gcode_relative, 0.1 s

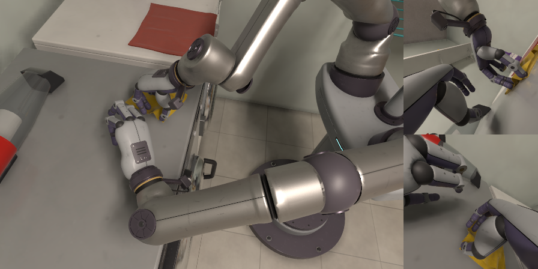R 666 7 18, 8 2 -100, 84 -55 5, 34, tips 16 26 137, 25 77 138, 6 77 138, -11 31 88. L 739 79 66, 57 -70 -44, 4 56 -83, 40, tips 17 -23 137, 25 -80 138, 6 -80 138, -11 -31 88. Camera 607 453 574, -9 -55 -83, -100 8 5

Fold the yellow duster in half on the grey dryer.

T1 G91 G1 X1.8 Y-0.5 Z-0.7 A0.0 B0.0 C0.0 S26.7
T1 M100 (thumb) 0.9 3.5 -1.2
T2 G91 G1 X0.0 Y0.0 Z0.0 A0.0 B0.0 C0.0 S40.6
